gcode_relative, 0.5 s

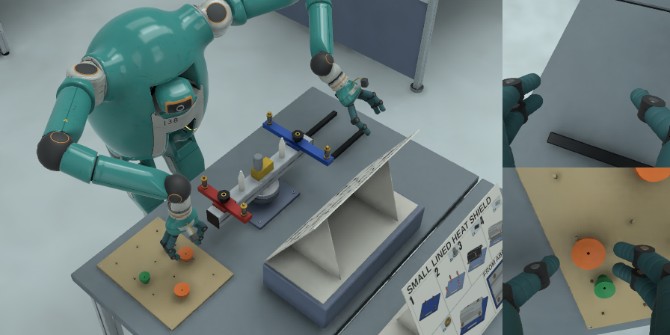R 496 -275 59, 1 0 -100, -15 -99 0, 53, tips 0 -36 145, 12 35 147, -12 35 146. L 541 429 100, 70 26 -67, 35 -94 -1, 90, tips 0 54 146, 12 -53 147, -12 -53 146. Base. Camera 1474 -882 1560, -52 45 -73, 68 74 -3

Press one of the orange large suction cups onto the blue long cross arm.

T1 G91 G1 X-3.7 Y0.3 Z-20.7 A0.0 B0.0 C0.0 S41.1
T1 M100 (thumb) 0.0 10.1 -1.1
T1 M100 (index) 0.0 -7.8 -1.1
T1 M100 (middle) 0.0 -7.3 0.1
T2 G91 G1 X0.0 Y0.0 Z0.0 A0.0 B0.0 C0.0 S90.0
